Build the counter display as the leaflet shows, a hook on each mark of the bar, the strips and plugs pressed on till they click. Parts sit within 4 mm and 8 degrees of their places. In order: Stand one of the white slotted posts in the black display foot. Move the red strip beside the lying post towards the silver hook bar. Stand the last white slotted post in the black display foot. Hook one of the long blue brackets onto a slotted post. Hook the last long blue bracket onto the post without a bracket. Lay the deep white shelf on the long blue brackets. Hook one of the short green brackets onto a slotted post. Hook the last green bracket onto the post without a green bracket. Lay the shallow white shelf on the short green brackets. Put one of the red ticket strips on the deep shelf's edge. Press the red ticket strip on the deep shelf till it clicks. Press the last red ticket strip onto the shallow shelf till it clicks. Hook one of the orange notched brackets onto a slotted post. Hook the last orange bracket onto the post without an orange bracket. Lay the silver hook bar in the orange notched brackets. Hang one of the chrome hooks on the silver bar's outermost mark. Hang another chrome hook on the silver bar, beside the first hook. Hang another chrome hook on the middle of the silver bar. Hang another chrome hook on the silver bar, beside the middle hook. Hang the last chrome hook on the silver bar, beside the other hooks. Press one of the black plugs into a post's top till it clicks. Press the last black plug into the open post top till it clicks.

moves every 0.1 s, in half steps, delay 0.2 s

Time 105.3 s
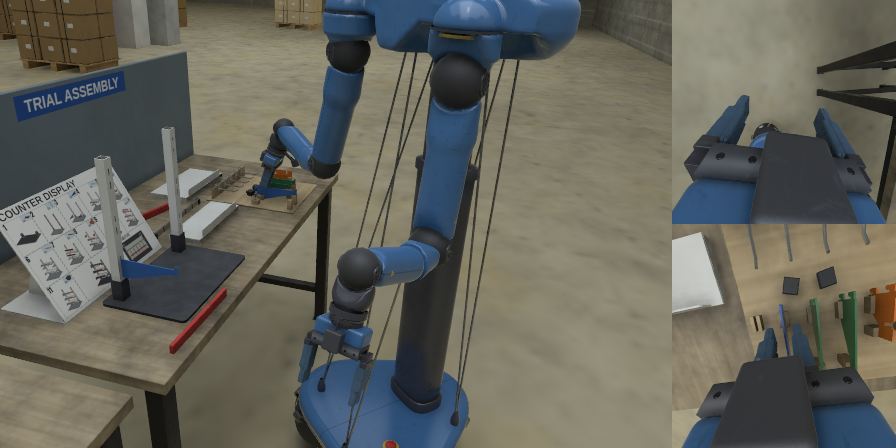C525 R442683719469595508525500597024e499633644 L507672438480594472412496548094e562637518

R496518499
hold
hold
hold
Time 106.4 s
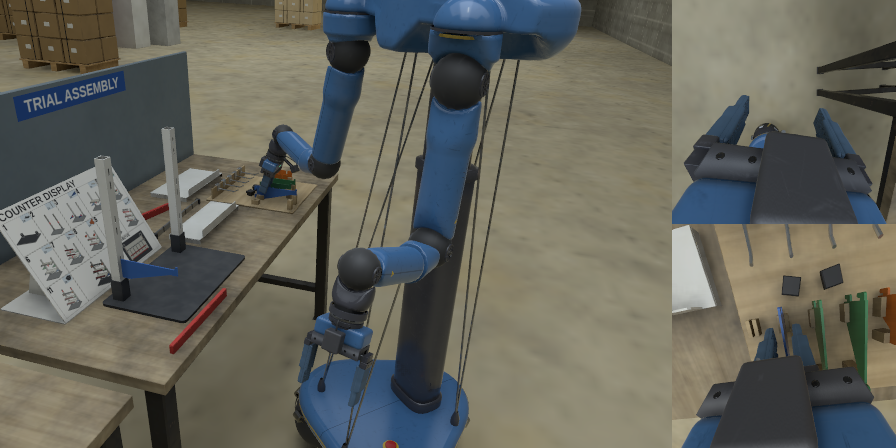C525 R442688719469595508525500597022e499633644 L507672438480594472412496548094e562637518

hold
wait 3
R502476500
R501452496
R498430486
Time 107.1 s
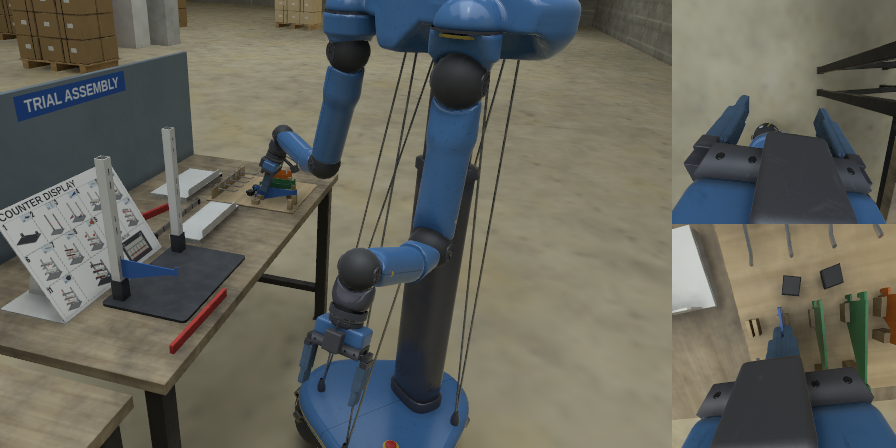C525 R442688719469595508525500597002e499633644 L507672438480594472412496548094e562637518

R494420469
R486442438
R477476410
R471494397
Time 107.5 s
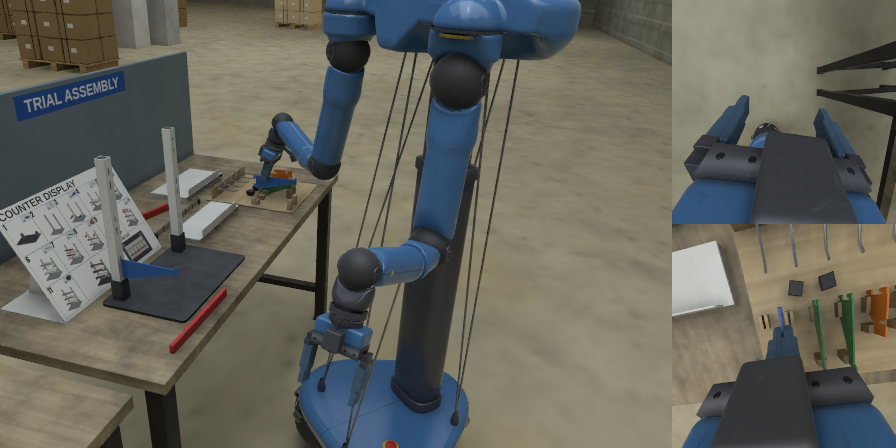C525 R441674716469595508525500597002e499633642 L507672438480594472412496548094e562637518

R467496395
R469496395
R471496394
R473494394
